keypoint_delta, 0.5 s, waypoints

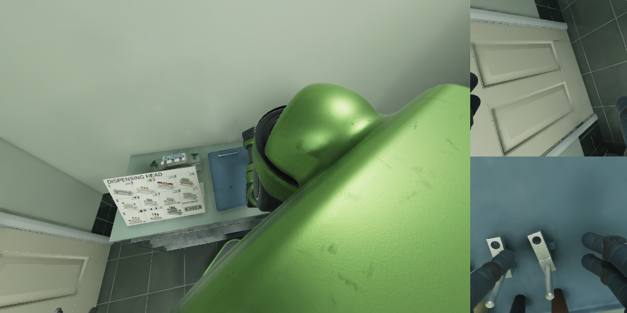R 145 858 593, -5 100 -1, -99 -5 -16, 63, tips 0 -41 145, 12 40 147, -12 39 147. L -571 809 -162, -65 71 28, 65 71 -27, 126, tips 0 75 145, 12 -74 147, -12 -74 147. Base. Head -52 55. Camera 919, 0 82 57, 100 0 0

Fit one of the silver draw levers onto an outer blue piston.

R499532499506500493495501509t500500500i500500500m500501500 L500500500 B500500500 E500500
